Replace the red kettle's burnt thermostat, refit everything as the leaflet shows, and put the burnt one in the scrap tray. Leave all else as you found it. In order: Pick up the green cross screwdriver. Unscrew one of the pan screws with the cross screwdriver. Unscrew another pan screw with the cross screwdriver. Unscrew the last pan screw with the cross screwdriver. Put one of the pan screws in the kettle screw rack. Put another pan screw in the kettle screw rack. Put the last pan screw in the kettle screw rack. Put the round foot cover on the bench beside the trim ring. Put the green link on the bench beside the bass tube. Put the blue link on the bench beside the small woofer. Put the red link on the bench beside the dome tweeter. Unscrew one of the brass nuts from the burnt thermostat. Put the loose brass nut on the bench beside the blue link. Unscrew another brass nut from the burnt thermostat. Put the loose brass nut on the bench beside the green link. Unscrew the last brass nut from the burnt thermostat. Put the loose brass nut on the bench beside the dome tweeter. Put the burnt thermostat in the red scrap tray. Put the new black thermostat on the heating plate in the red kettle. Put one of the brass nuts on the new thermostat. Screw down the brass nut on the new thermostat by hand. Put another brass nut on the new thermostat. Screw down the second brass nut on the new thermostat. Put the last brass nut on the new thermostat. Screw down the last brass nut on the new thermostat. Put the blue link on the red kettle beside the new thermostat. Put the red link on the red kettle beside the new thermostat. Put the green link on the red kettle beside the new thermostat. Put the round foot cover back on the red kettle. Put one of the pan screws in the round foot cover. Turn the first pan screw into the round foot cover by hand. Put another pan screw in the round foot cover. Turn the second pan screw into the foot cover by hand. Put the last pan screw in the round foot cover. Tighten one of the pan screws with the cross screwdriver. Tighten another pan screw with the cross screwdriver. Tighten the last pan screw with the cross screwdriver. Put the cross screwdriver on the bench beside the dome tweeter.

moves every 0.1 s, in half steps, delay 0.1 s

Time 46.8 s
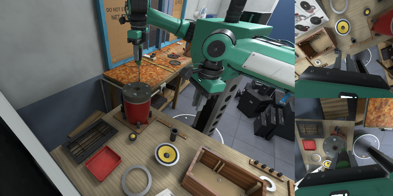C537 R496558409499600501524499597029e490517500 L553576342500600500474500597016e635537300

R503502500499394498500
R504502499499394498500
R506502501500394500500e495520494
R506502501499402498500
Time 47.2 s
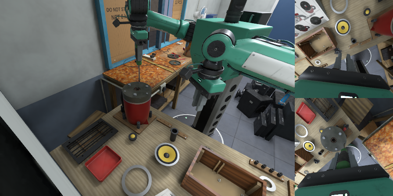C537 R497558408499600501448499585029e489521499 L553575342500600500474500597016e635536300

R504498502499438498500
R502492503499478498500
R502490503
R502490503499506498500
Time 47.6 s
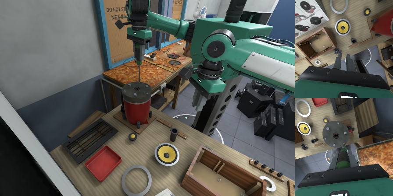C537 R497557408500600500427500568029e489522499 L553576342500600500474500597016e635536300

R500494503500542500500e503490500
R497496505500582500500
R497498505500600500500e504484502
R499500506500602500500
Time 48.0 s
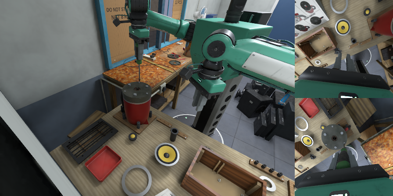C537 R497557408500600500470500595029e490519500 L553576342500600500474500597016e635537300

R498498507501602502500
R499498508500602500500e505482506
R501498507500604500500
R501496507500604500500
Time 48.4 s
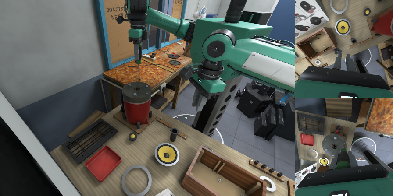C537 R496557409500600500546500589029e491515501 L553576342500600500474500597016e635537300

R501496507500604500500e505482503
R502496506500602500500
R505498506500602500500e508478504
R505500506498604501500e508478504
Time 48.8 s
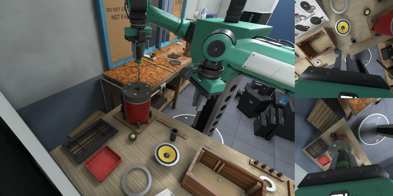C537 R497557410500600500595500530029e492511503 L553576342500600500474500597016e635537300

R507498505498604501500e507480502
R505496503500602500500e509478498
R504498502500602500500
R504498502500602500500e510478497
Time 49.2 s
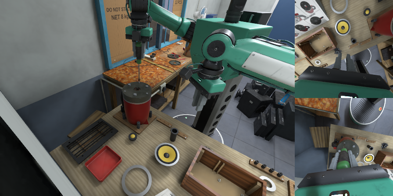C537 R497557410500600500589501454029e494506503 L553576342500600500474500597016e635537300

R505500503499602498500
R505498503500604500500
R506498501500604500500e513472494
R504498499498602501500
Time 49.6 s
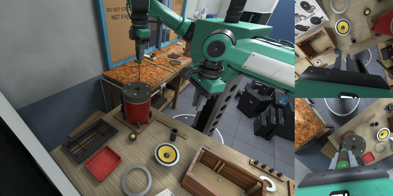C537 R498557410500600501530501405029e497500503 L553575342500600500474500597016e635537300

R504498499498604501500
R504498499500604500500e517472492
R503498498500604500500
R500500497498594501500
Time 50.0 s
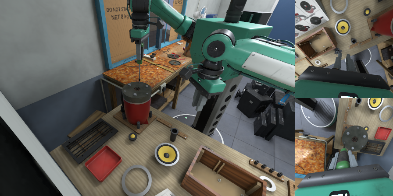C537 R499557409500600501454501411029e500494502 L553576342500600500474500597016e635536300

R500502500498560501500e509486493
R500506503
R501506504
R502506506500500500500
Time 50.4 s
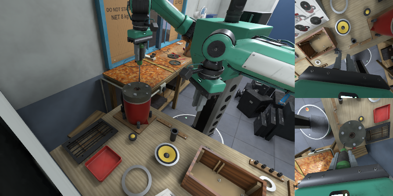C537 R499558409500600500432500427029e502492502 L553575342500600500474500597016e635536300

hold
hold
hold
hold
R499506506502454499500
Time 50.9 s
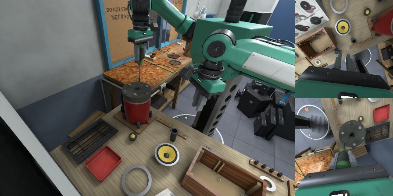C537 R499558409499600500432499427029e502492502 L553576342500600500474500597016e635537300

R501506507502410499500e480532501
R499506508502396499500
R497508510502392499500e481536502
R497506510502392499500e481536502
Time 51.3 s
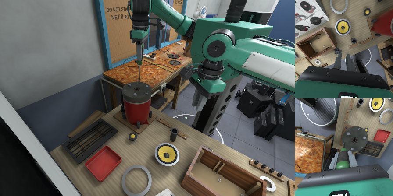C537 R499558410500600500498500400029e498498503 L553576342500600500474500597016e635537300

R497506510501392502500e482536499
R496506508501392502500e483534498
R495506507503392500500e486532496
R494506505503394500500e487532493
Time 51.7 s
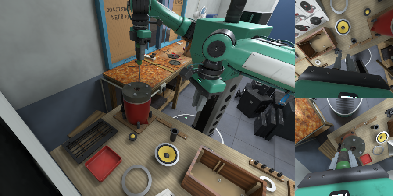C537 R498558411500600500571500429029e495504504 L553576342500600500474500597016e635537300

R493506503503392500500e487532493
R493506503500392500500e488530494
R494506502501392502500e489528493
R496506501500392503500
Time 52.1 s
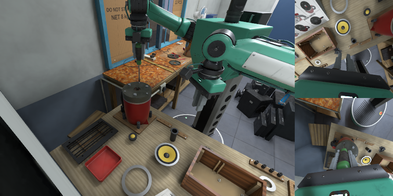C537 R497558410501600500600499502029e492510503 L553575342500600500474500597016e635537300

R496506501500392503500e491526492
R497506500500392500500
R499506498500392500500e493524491
R499504498498392501500
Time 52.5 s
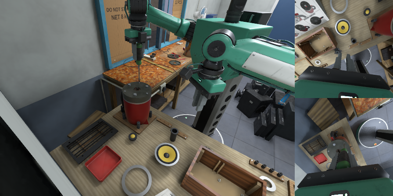C537 R496558410500600500568500573029e491514502 L553576342500600500474500597016e635537300

R502504499498392501500
R502504499500394500500e495520491
R503504498500392500500
R502504499500392500500
